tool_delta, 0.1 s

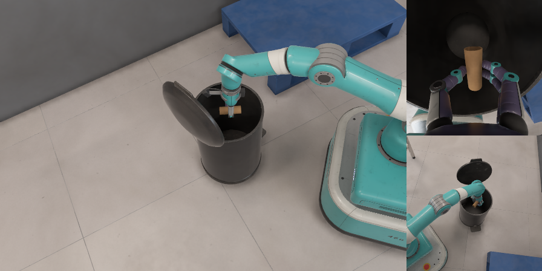R -15 1028 705, -6 100 6, -1 -7 100, 23, tips 0 -19 122, 10 18 123, -10 18 123. Camera 1360, -9 86 51, 99 10 0

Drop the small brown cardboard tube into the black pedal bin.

R500500497500500500504t500498500i500503500m500503500
